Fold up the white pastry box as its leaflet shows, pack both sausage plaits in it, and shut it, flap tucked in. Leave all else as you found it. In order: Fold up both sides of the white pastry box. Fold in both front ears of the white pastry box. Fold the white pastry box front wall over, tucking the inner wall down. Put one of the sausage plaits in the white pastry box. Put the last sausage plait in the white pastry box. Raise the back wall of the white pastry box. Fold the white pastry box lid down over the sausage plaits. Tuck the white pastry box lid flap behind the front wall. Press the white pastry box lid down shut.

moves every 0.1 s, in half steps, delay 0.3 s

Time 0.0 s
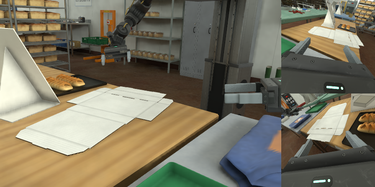C517 R472550533507529405401516497110e492494647 L551542392406516531532507594110e648480410

hold
B500500505
B500500519
L502500501 B500500537
R502498496 B500500552
L505500498 B500500560
B500500563
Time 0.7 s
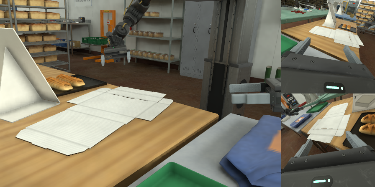C517 R472550526513529405402516492110e487494642 L560542391405516525527507596110e656480414

B500500559
B500500548
B500500532
B500500515
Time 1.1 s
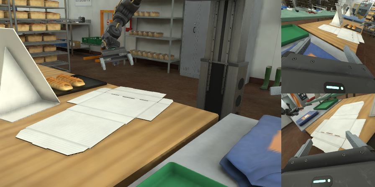C517 R479549505530529409405516474110e471494621 L590542388402516507509507599110e679480429

R498502504 L496500500
hold
R497500501
L500500500
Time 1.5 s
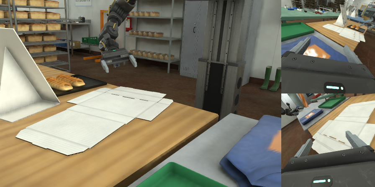C517 R481550499535529411407516468110e466494614 L599542389401516501502507600110e686480435

hold
hold
R493502497504506500460 L463494528512492487460
R486504497511510500460 L423488555523482475460
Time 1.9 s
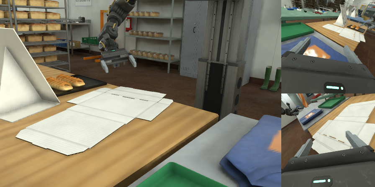C517 R481550499535529411407516468110e466494614 L599542389401516501503507600110e686480434

R482506497513514501460 L406484572530478469460
R480504496513514501461 L410488573531476467464
R479504494514514502500 L411494576532476463500
R476502490516516502500 L415500576531476461500
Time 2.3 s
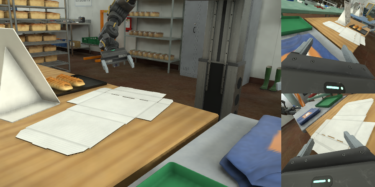C517 R479550498531533411405517473091e467494614 L588540395404526496495496600089e688477435

R476502490517518500500 L419508577530474458500
R473500491519520501500 L422514580528472457500
R471500492521520502500 L425520584526472457500
R468500493521522502500 L427524583522472457500
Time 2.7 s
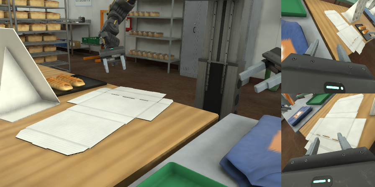C517 R474551496519544412402518488059e466494614 L567540413417555489471475592060e683481433

R467504491523522501500 L431530580515470459500
R467504491523522501500 L436536578509470463500
R471506492522522500500 L443538570504472469500
R476508495519520501500 L451536558498474478500
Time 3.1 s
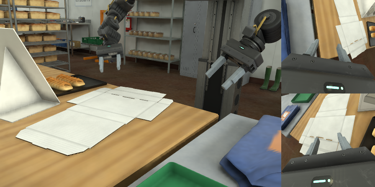C517 R468551495505558418402517506059e464493612 L552545430439578485445473579060e658496428

R478508495519518501500 L456532555494476483500e331512511
R482510497516516502500 L461528549495480487500e334466484
R484510498513514501500 L466524536492482493500e335420461
R486512498513512501500 L473526528492484493500e332396466
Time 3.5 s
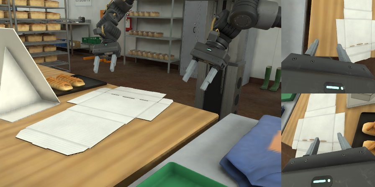C517 R463553493494567426403515521059e463494608 L541551441455586477429481568060e632502427

R486512498513510501500 L476524527491484494500e325394494
R488514497511512500500 L473522528491482494500e326402528
R487520499513516501500 L463524537489478495500e319412579
R487528501517516500500 L452522543486474498500e329428618
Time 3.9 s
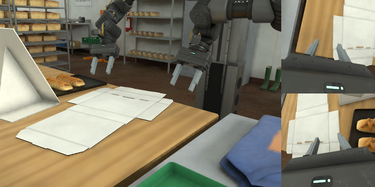C517 R459555492487574434406511531059e462496603 L534555449462586467421488560060e598490422

R487524499514514502500 L458516535488478502500e381454607
R492514499508508501500 L473510524493486501500e436478571
R500508500506504500500 L491506511e470488537
Le484490519
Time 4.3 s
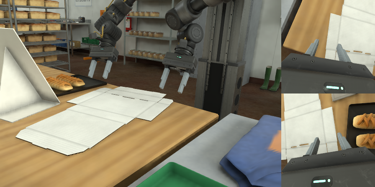C517 R456560492479581444410506543059e463499596 L524560457468582453412494548060e557470440

L501500503500498500500
hold
R497500501
hold
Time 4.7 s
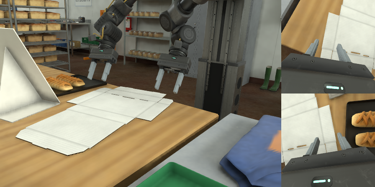C517 R456561492478582447411505545059e463500595 L523561458470582451411494545060e553468444

hold
hold
hold
L501500498
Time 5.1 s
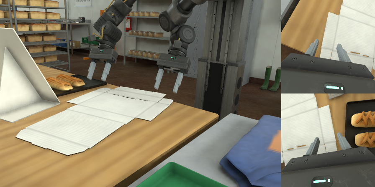C517 R455561492478582447411505545059e463500595 L522561459470582451411494545060e552468445

R503498499
R503498499
L502500501
R500500500
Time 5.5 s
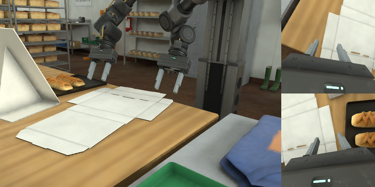C517 R456561492478582447411505545059e463500595 L523561458470582451411494545060e552468445

hold
R496512494 L493512495
R492532482 L485532485
R491548475 L480546479
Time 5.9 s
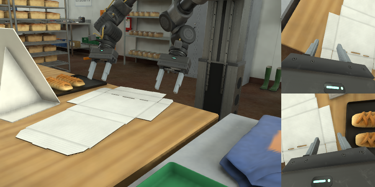C517 R456561492478582447411505545059e463500594 L523561458470582451411494545060e552468445

R492552477500502500500 L482552482500502500500e522530489
R496544488 L487544488e525534491
R500532496 L495532496e523530492
R502518501 L499518502502500501500e514518497
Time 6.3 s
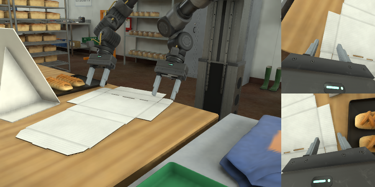C517 R454569488478582447411505545059e465503590 L519569455470582450411495545060e555473444

hold
hold
hold
R512502496 L487502510e502512505
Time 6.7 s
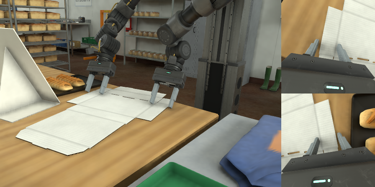C517 R454573487477582447411505545059e467505589 L519573454470582451411495545060e558477443

R525500493 L476500516e504518510
R525492491 L476490516e501510507
R519480490 L482480512
R517472490 L485470511
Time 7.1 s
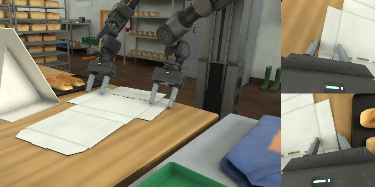C517 R456573487477582448411504546061e467505589 L517573455471582450411496545061e559479444

R516470492 L490468509
R503480499 L506476502
R487488505 L520486493e506486479
R484496508 L519496490e502486484
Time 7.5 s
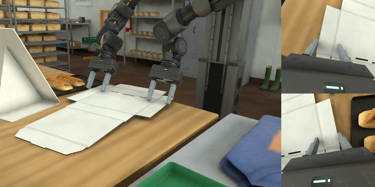C517 R455569487475582449412502547062e466504589 L517569455472582450411497545062e558478444

Le501492492
hold
L502498501
hold
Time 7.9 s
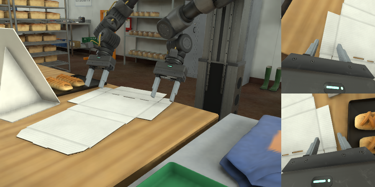C517 R453568488477582447411505546059e465503590 L519568454470582451411495545060e559476441

hold
R504516500 L497516501
R509532499 L495532502500502500500
R509534499 L497534503
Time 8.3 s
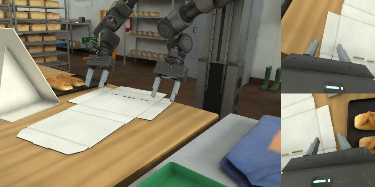C517 R453568488478582447411505546059e465503591 L520567454470582451411494545060e559476441

R504522500 L497522503e509518504
R513510495 L491512507e511520505
R520504489 L482504512e503514510
R517504490 L482502512
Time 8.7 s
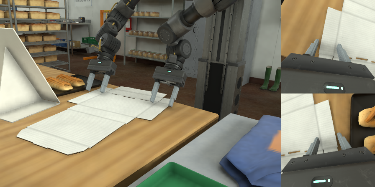C517 R455573488478582447411505546059e466504590 L519573455470582451411495546060e560478442

hold
R511504494499500497500
hold
hold
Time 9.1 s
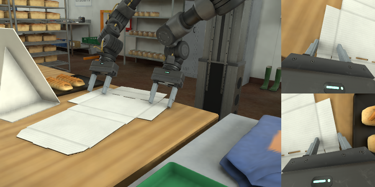C517 R456573487476582448411504546060e468505589 L518573456471582450411496546061e561481443

R515500491 L485500509
R517496490 L480496511
R520488489 L479488513
R522480488 L479478513
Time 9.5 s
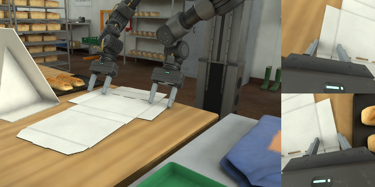C517 R456573487476582448412503547061e468506589 L518573456471582450411496546061e561481443

R522474488 L483470515
R524474488 L483470515
R522482488 L483478515
hold
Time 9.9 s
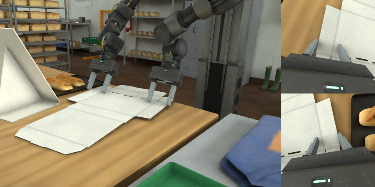C517 R456571488474582449412502548062e467505589 L517571455472582450411498545063e560480444

hold
hold
L490496509
hold
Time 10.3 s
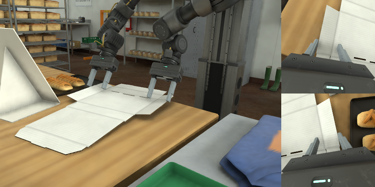C517 R457568487475582449412502547061e467505589 L516568456472582450411497545062e559479443

hold
hold
R496500505 L510496496
R479500513 L525496486
R478498512 L523496486501502503500
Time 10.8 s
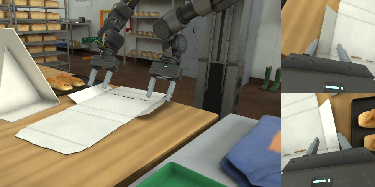C517 R457568487475582449412502547061e467505589 L516568456471582450411497546062e559479443

R487498505
hold
R499500502
hold
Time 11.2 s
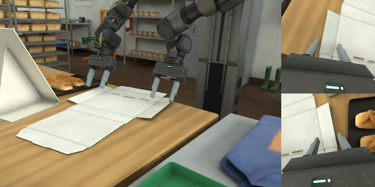C517 R454568489477582448411505546059e465503591 L519568454470582451411495546060e562479440

hold
R505508498 L499508502
R507516499 L496516505
R507524499 L496524505
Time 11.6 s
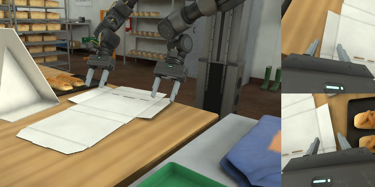C517 R454568489477582447411505546059e465503591 L519568454470582451412495546060e562478439

R505528498 L497528503
R514520493 L488520508
R522504488 L479504513
R520486489 L479486513
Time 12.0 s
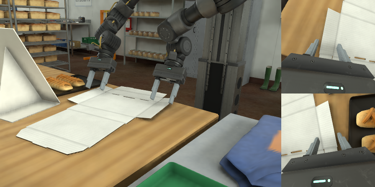C517 R455570489477582447411505546059e466504591 L519570455470582451412495546060e562480441

R522474489 L481474514
R528470485e506504496 L476468516
R531472482 L474468517
R537480478 L468474521
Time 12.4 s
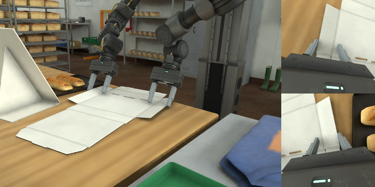C517 R456572488476582448412504547061e467505590 L517572456471582450411496546062e561481443

R540492477499496493490 L465486522507500505489
R532506481509494482500e488500454 L470500520522502500500
R515514489523494470487 L480508511536506495481
R502508496531494467500 L490504503544506492500
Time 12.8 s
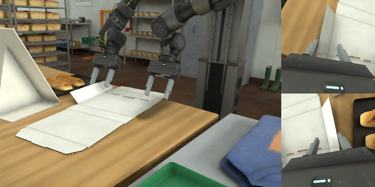C517 R460565486474582449412502548061e468505588 L514566457472582450411498546062e558478445

R507506499534492464493 L496504505549506492493
R508502501536492465500e462460396 L498502506549508490500
R506500500533494466494e457446400 L497500507547508491493
R506502500533496468500e462444407 L493498508542506491500
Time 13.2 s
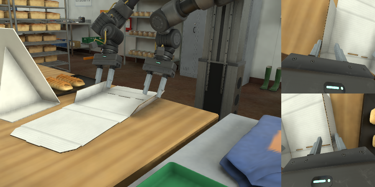C517 R463567484489591459411509545042e465504576 L510566460474591467412492546043e561474437

R512500498527496470500e476452417 L488500508539504494500
R524500488514496477500e489468443 L474498515528504501500
R533500483501498481500e495482476 L468502519516502509500
R510504497491500479500e483482510 L493504508513500521500
